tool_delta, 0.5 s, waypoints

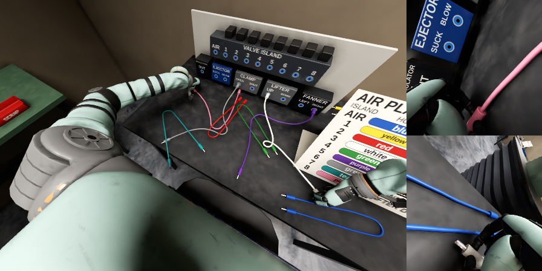R 367 524 55, -5 96 26, -86 9 -50, 2, tips 14 29 90, 16 48 92, 5 38 53. L -78 534 593, -21 94 27, -69 5 -72, 2, tips 14 -28 90, 16 -48 92, 6 -37 53. Base. Head 30 56. Camera 536, -4 87 49, 100 5 0

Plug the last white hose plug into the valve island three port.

R500499499500500500498t502517489i503485491m500500500 L500500501500500501502t500501500i500498500m500500500 B500500500
